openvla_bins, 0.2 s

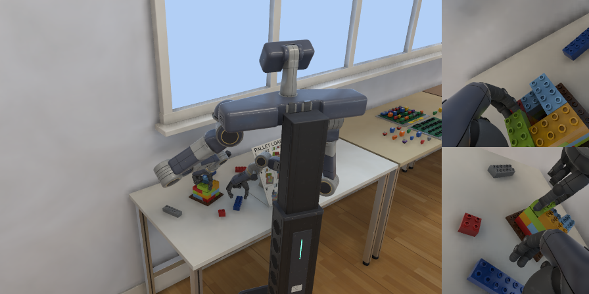R 86 239 1912, 1 89 46, -98 -9 20, 52, tips 15 13 124, 23 80 125, 7 80 126, -10 41 66, -22 39 60. L -84 190 1936, 2 89 46, 78 28 -56, 57, tips 15 -9 125, 23 -81 125, 6 -81 125, -10 -42 56, -22 -41 51. Base. Camera 1917, -1 -89 -46

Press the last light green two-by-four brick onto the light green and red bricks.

128 128 128 128 128 128 138 128 128 128 128 128 128 128 128 128 128 128 128 128 128 128 128 128 128 128 128 128 113 126 134 129 128 124 129 128 124 129 128 128 128 128 128 128 128 128 128
